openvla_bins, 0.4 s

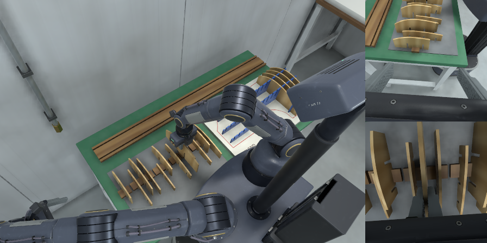R -2 108 1250, -6 56 83, 79 -48 38, 5. L -375 313 948, 57 -1 82, 61 67 -42, 110. Base. Camera 1191, 5 -56 -83

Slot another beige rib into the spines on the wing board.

146 93 94 128 128 128 1 128 128 128 128 128 128 255 128 128 128
